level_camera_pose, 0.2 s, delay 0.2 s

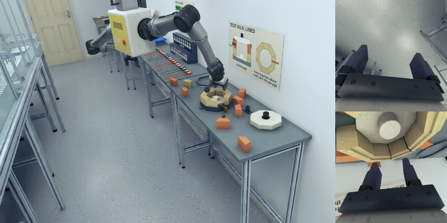R 244 666 1478, 24 82 51, -78 -15 61, 49. L -418 754 2354, 0 100 0, 89 0 -46, 94. Base. Camera 1636, -6 48 88, 99 12 0
R561667619524582551422485561049 L395688838500600500589500454094 B500500500

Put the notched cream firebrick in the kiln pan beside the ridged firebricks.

R554667632518587546443472577049
